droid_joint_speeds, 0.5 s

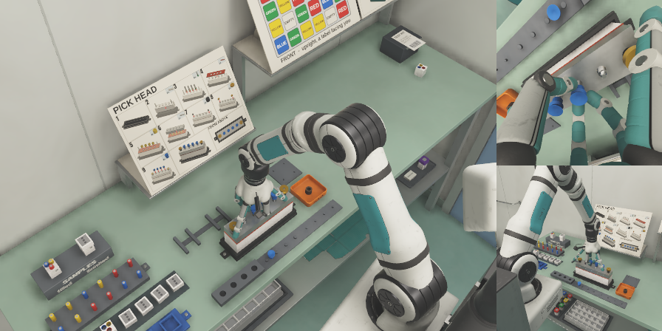R joints 9 32 111 0 37 -2, 550 -79 127, 0 0 -100, 99 -14 0, 17, tips 0 -17 146, 100 -32 140, 9 13 145, -10 12 146, -94 -31 144. Torso joints 791. Camera -5 597 1409, 41 -48 -78, -76 -65 0

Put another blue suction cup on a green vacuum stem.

[0.00, -0.01, 0.00, 0.00, 0.01, 0.00, 0.79, 0.000, -0.015, 0.002, 0.016, -0.005, -0.014, 0.012, 0.015, 0.004, -0.009, 0.015, 0.002, -0.023, -0.008, -0.017, 0.000]
